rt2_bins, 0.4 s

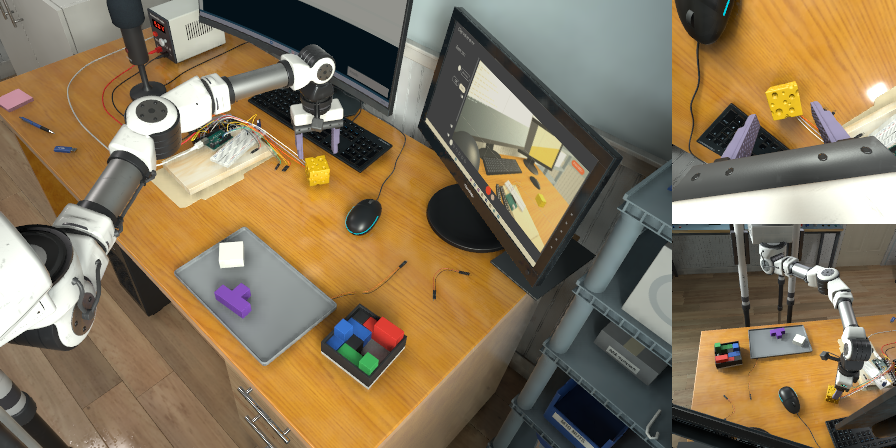R 909 119 842, 0 -1 -100, -85 52 -1, 72. Base. Camera 183 -597 1661, 51 46 -73, 68 -73 2

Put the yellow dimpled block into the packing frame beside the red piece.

0 126 128 119 138 123 128 88 128 128 128
